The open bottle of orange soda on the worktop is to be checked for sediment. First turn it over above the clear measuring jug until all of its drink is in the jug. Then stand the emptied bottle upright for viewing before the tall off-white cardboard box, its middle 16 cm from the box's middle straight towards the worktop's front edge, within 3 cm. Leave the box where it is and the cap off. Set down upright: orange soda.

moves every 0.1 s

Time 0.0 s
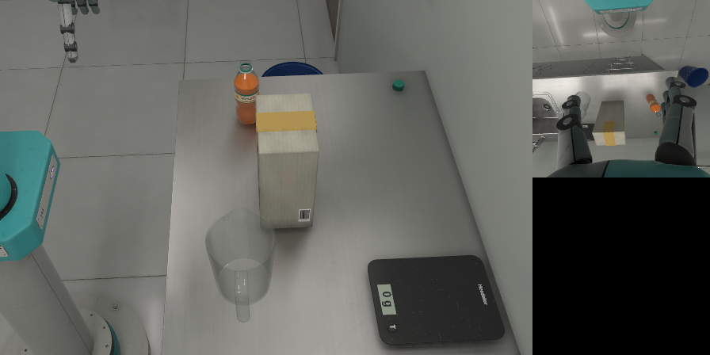C550 R425647451500600500497500600106t500436622i519562623m500562623r481562623

hold
R501502502500500499500
R503504504501500497500
R506510509502499493500
R510516515502498489500
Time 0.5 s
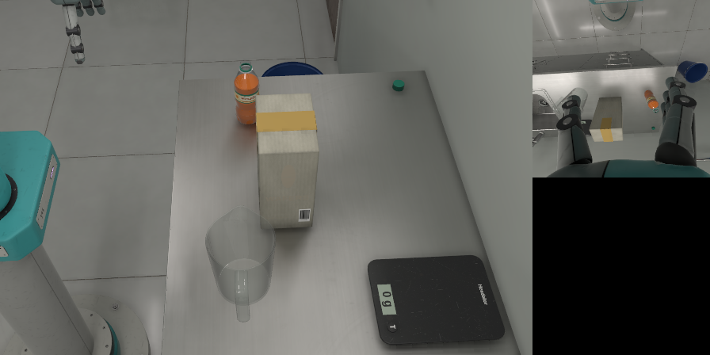C550 R427650454508600502496499600106t500436622i519562623m500562623r481562623

R515523521502499486500
R519528525502499483500
R522532528502499482500
R523534529502500481500
R524537530501501481500
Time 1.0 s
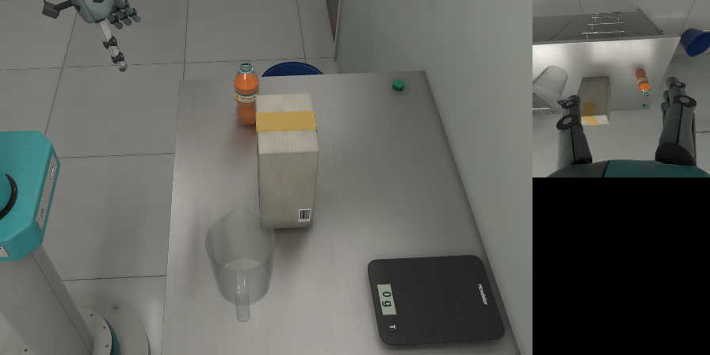C550 R439666469539592504494498600106t500436622i519562623m500562623r481562623

R525538531500502481500
R525538531500503481500
R523537529500503481500
R522538526500503482500
R521537523500504482500
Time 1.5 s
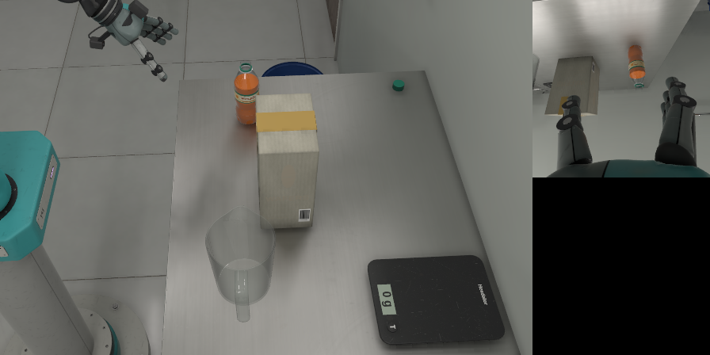C550 R453687484568574500499500600106t500436622i519562623m500562623r481562623

R520536521500504481500
R518534519499503481500
R517531516499502481500
R517530514500501481500
R515528512501499482500
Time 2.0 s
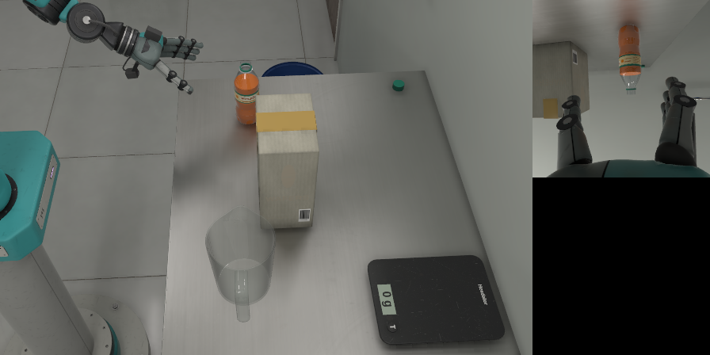C550 R463704493589546496504500600106t500436622i519562623m500562623r481562623

R513527510501497484500
R511524507500496486500
R509520505500496489500
R506516504501496493500
R504511502501497495500
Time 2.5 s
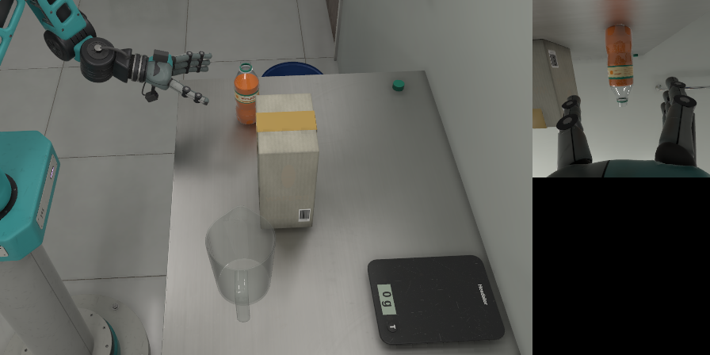C550 R468714496596527504496499600106t500436622i519562623m500562623r481562623

R503506501
hold
hold
R501500500
R505501500t500504500i500496500m500496500r500496500
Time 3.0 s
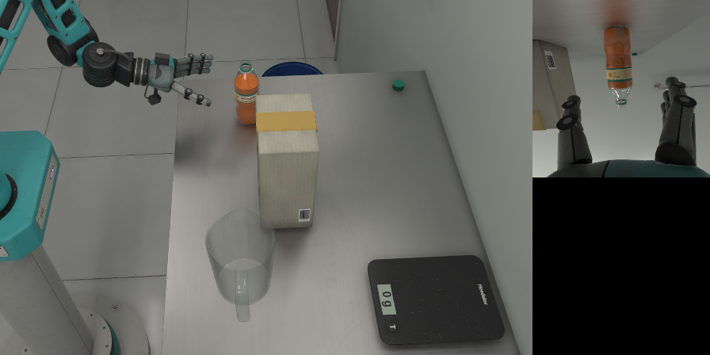C550 R469715496597526504496499600106t500436622i519562623m500562623r481562623

R510503500t500507500i500493500m500493500r500493500
R519505500t500510500i500490500m500490500r500490500
R528508500t500510499i500490499m500490499r500490499
R532509501t500509499i500489499m500489499r500489499
R532508501t500508500i500496500m500496500r500496500
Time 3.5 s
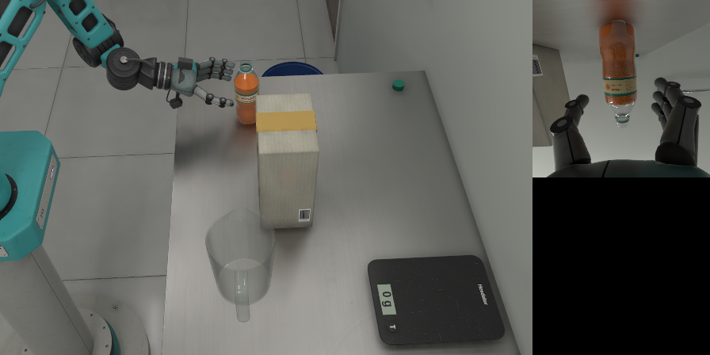C550 R482719497597525504496499600083t500449622i519547623m500547623r481547623

R527507501t500506500i500496500m500496500r500496500
R522506501t500501501i500497500m500497500r500497500
R514504500t500496500i500499500m500499500r500499500
R508502499t500498499i500499500m500499500r500499500
R504501500t500503499
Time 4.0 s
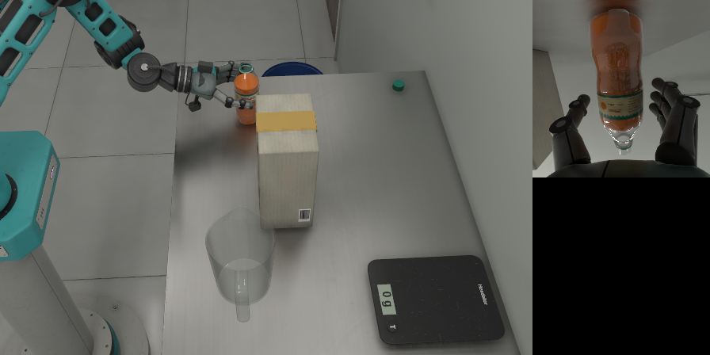C550 R491721496597525504496499600081t500450622i519545623m500545623r481545623

Rt500509500i500495500m500495500r500495500
Rt500502500i500499500m500499500r500499500
Rt500501500
Ri500498500m500498500r500498500
R498500500t500504500i500494500m500494500r500494500
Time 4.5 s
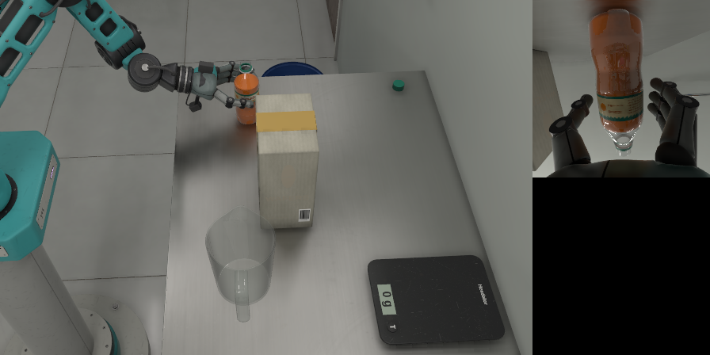C550 R491721496597526504496499600074t500454622i519543623m500543623r481543623

R497500500t500508500i500491500m500491500r500491500
R497500500t500511500i500489500m500489500r500489500
Rt500511500i500488500m500488500r500488500
Ri500490500m500490500r500490500
Rt500507500i500495500m500495500r500499500
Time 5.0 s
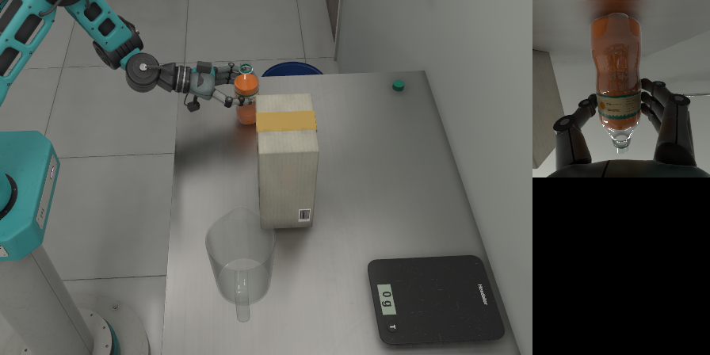C550 R490721497597526504496499600051t500464622i519529623m500530623r481530623

R500500499t500498500i500499500m500499500r500499500
Rt500508499i500496499m500495499r500495499
Rt500517497i500490498m500490498r500489498
Rt500521496i500489498m500488498r500488498
Rt500523495i500486498m500485498r500486498
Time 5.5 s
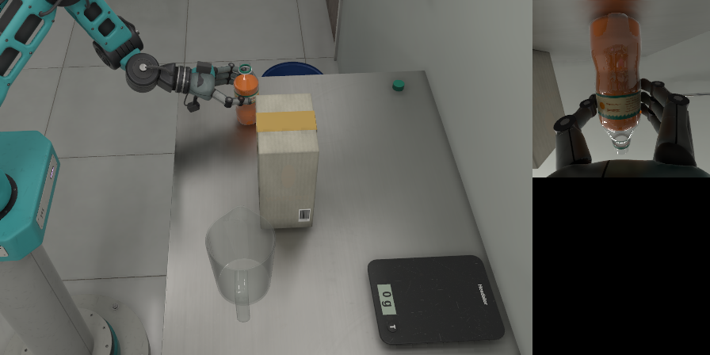C550 R490721496597526504496499600049t500465622i519528623m500529623r481528623

Ri500485497m500485497r500486497
hold
Rt500523494
R500499500
R500497500
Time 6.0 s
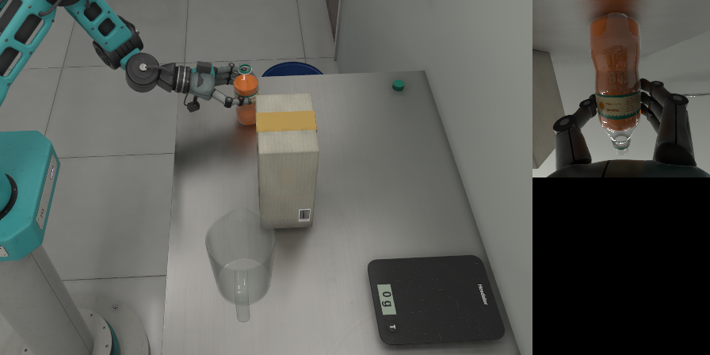C550 R490721496597526504496499600048t500465622i519527623m500528623r481527623

R500493500
R500487499
R499481496500499500500
R498477490500495500500
R497475484500491500500
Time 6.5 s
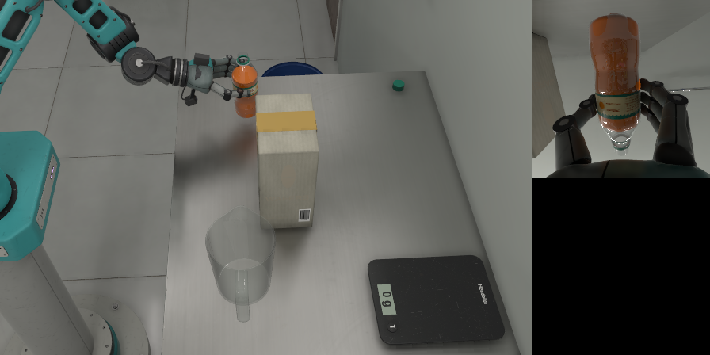C550 R489712493596526509491499600048t500465621i519527623m500528623r481527623

R496478479500488500500
R495482475500487500500
R494486474500488500500
R493489474500489500500
R494491475500489500500
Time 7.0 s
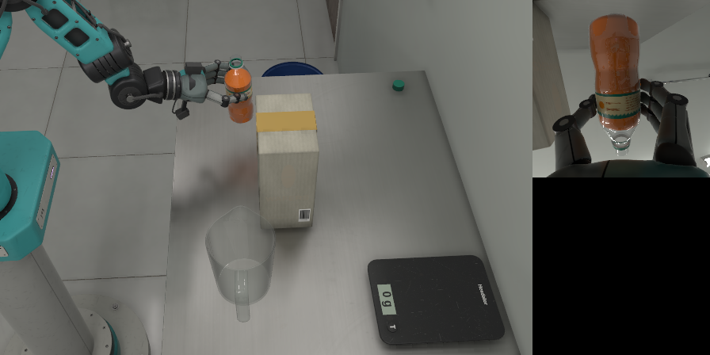C550 R486705480592526529470499596048t500465621i519527623m500528623r481527623

R494491473500489500500
R493491467500489500500
R492491461500490500500
R490492455501492499500
R489493452501494499500
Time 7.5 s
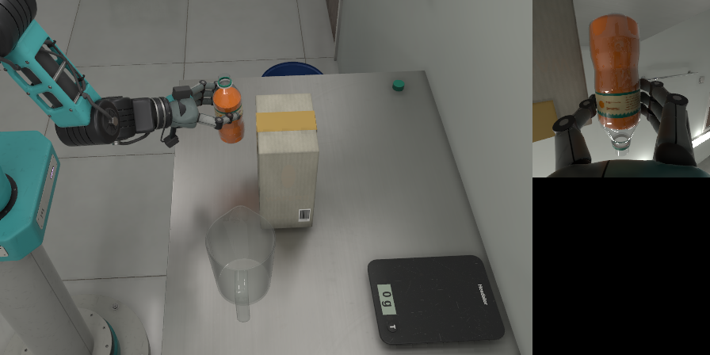C550 R481701460587526543456499590048t500465621i519527623m500528623r481527623

R488496450
R488498450
R489499452
R489500455
R490501460
